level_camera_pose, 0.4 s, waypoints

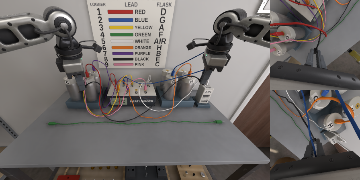R 293 193 396, 7 99 16, 35 -17 92, 11. L -207 194 348, -8 98 18, 42 20 -89, 11. Base. Head -3 31. Camera 1193, 0 52 85, 100 0 0
R573548349507599516535483592011 L448549337492598518542520411011 B500500500 E500500

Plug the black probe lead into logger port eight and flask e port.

R567539361486595527550483585000 L468542346511595530556519420000 E501500
